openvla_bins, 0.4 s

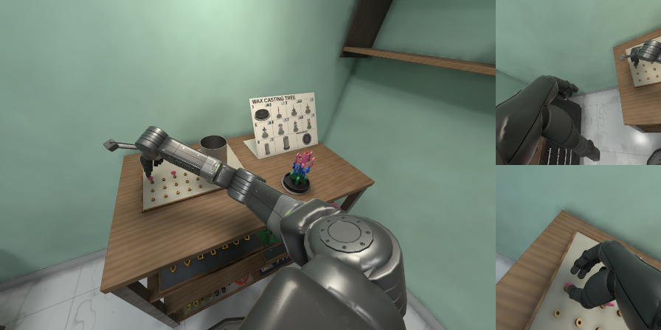R -390 27 647, -29 80 52, -43 -60 68, 18, tips 15 30 124, 23 64 126, 6 63 125, -10 40 66, -21 39 60. L -281 -57 69, -6 77 63, 75 46 -48, 96, tips 15 12 123, 21 -106 124, 4 -106 125, -13 -107 122, -28 -104 102. Head -49 37. Camera 529, 6 -77 -64

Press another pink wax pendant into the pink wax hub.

127 135 133 128 127 129 48 128 128 128 128 128 128 128 128 128 128 128 128 128 128 128 128 128 128 128 128 128 255 128 128 128 128 128 128 128 128 128 128 128 128 128 128 128 128 128
